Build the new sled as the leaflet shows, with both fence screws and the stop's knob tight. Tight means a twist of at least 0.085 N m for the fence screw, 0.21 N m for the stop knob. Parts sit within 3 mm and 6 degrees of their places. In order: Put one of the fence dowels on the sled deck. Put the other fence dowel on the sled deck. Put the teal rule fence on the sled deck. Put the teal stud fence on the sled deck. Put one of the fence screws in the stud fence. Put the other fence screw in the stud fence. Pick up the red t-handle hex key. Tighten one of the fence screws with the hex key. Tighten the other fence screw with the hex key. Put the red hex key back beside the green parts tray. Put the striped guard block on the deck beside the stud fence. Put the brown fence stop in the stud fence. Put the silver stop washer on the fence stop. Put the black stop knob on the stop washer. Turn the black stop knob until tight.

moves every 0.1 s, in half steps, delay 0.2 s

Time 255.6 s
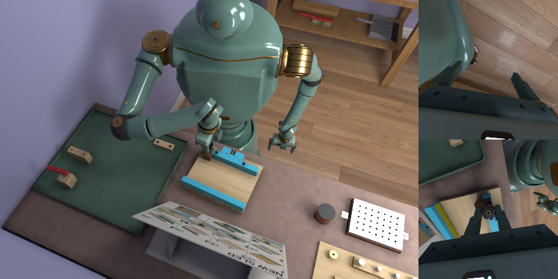C558 R491746392497600502545500589031e423709390 L585869456500600500599500483110e602747480

R498500501500548500500
R498500501500594500500
R498502501500610500500e486468499
R497502499500612500500
R497502499500612500500
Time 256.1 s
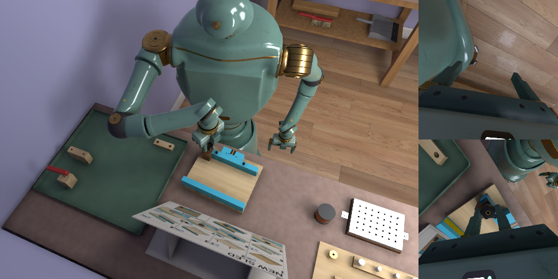C558 R491746392498600504586499552031e420703389 L585869456500600500599500483110e602747480

R499502498498612501500e488466500
R500502500500612500500
R498502501500612500500
R498502501501612502500e493464499
R498502501501614502500
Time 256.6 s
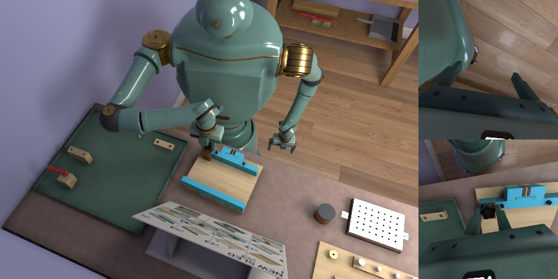C558 R491746392502600503591499459031e418696389 L585869456500600500599500483110e602747480

R498502501500614500500
R499502503501612502500
R499502503501612502500e507462501
R499502503500612500500
R499502503501610502500
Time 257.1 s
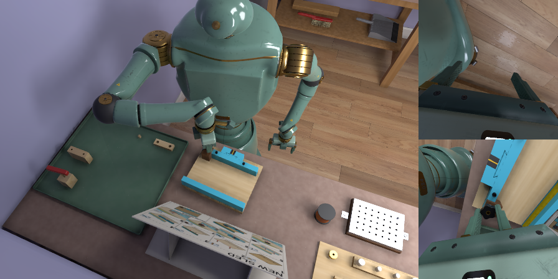C558 R491746392504600500508500400031e417684390 L585869456500600500599500483110e602747480

R499504503501610502500
R499502503500612500500e514462501
R499502503502612499500
R499504503502612499500
R501504502500612500500
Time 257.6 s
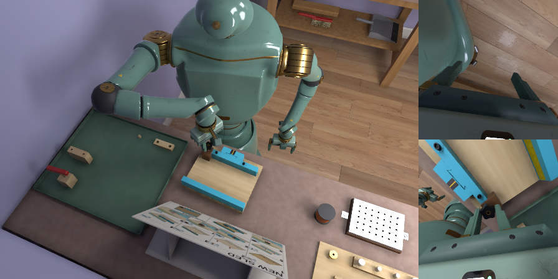C558 R491746392502600496411500455031e421670390 L585869456500600500599500483110e602747480

R501504502502610499500
R501504502502610499500
R501502502500612500500e527462508
R501502502500604500500
R501502502500564500500
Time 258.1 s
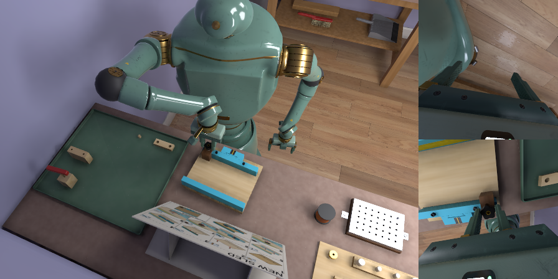C558 R491747392498600497412500547031e427660392 L585869456500600500599500483110e602747480

R501502502500522500514
R501502502500502500512
hold
hold
R500498500500492500500
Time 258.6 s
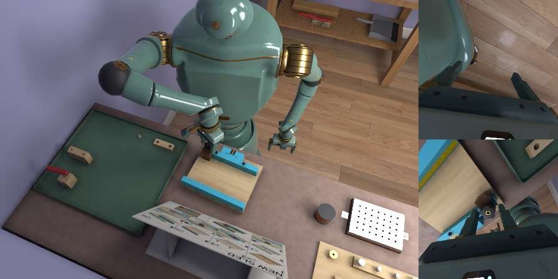C558 R491747392497600498437500577045e430655393 L585869456500600500599500483110e602747480

R500500500500450500500
R500500500500406500500
R498500501500388500500
R498500501500386500500e469552489
R501498502500384500500
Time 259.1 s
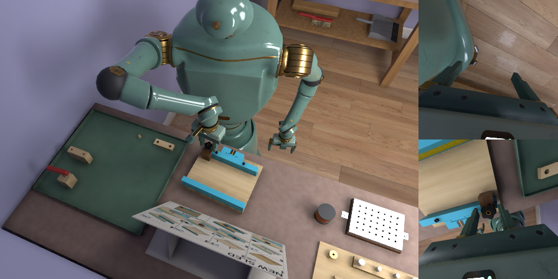C558 R491747392499600496404500528043e426661391 L585869456500600500599500483110e602747480

R500500500500384500500
R498500501500384500500
R498500501500384500500
R498502501500384500500e485552497
R500502500500386500500
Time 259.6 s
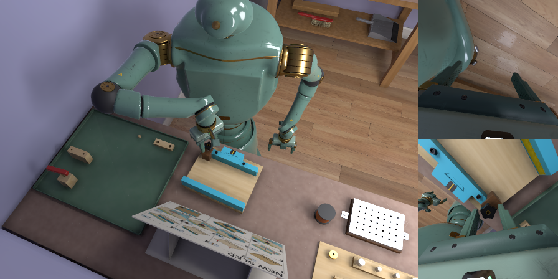C558 R491747392503600497433500426043e419674390 L585869456500600500599500483110e602747480

R500500500500386500500
R500500500498384501500e496544497
R500500500498384501500
R500500500500384500500
R500500500500384500500e504542500
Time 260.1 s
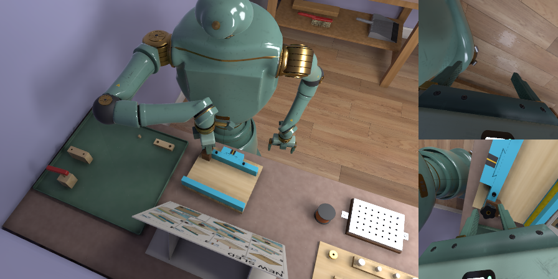C558 R491747392504600501526500403043e417685390 L585869456500600500599500483110e602747480

R500500500500384500500
R502500499500386500500
R502500499500386500500e511540499
R501500502500384500500
R501500502499384498500
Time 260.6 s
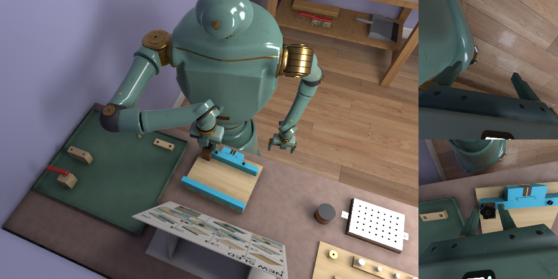C558 R491747392501600504598500480043e418695389 L585869456500600500599500483110e602747480

R500500500499384498500e514542504
R498500501498384501500
R501500502498386501500
R503500501500386500500
R501500502500384500500e508518502
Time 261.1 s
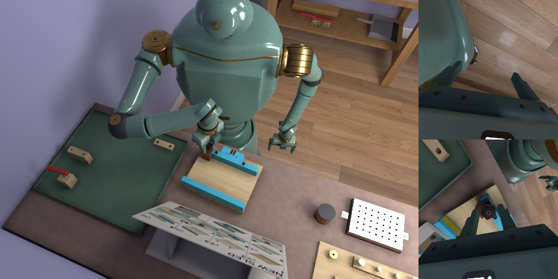C558 R491747392497600502552500586043e422708390 L585869456500600500599500483110e602747480

R499500503500392500500e500502500
R499500503500434500500
R498498501500478500460
R500498500500498500460
R500500500500502500462
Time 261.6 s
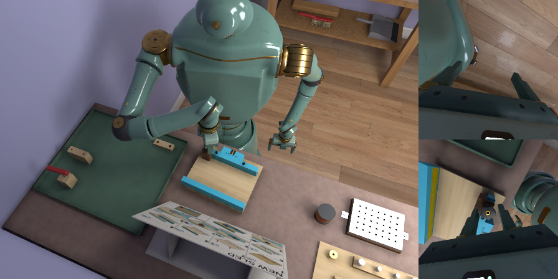C558 R491747392496600499480500598037e423711390 L585869456500600500599500483110e602747480

hold
hold
hold
R500500500500550500500
R502500499500598500500
R502500499500614500500
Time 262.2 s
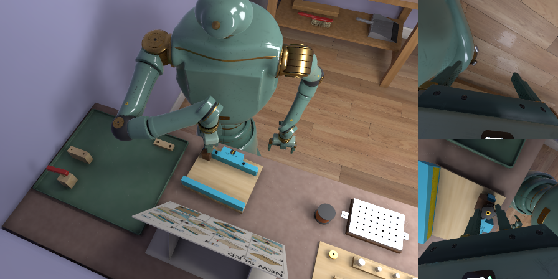C558 R491747392496600500486500599031e423710390 L585869456500600500599500483110e602747480

R499500498500616500500e491460496
R499500498500616500500
R499500498500616500500
R499502498500616500500e491464500
R499502498500616500500
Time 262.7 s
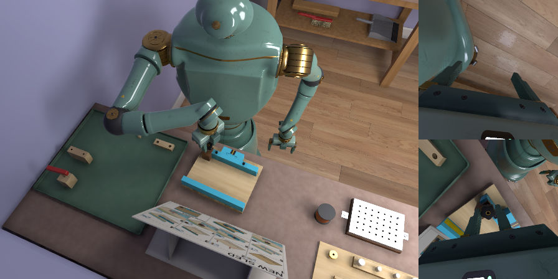C558 R491747392499600503587500549031e420696389 L585869456500600500599500483110e602747480

R499502498500616500500
R497500499500616500500
R498502501500616500500e495466503
R498502501500616500500
R498502501500616500500
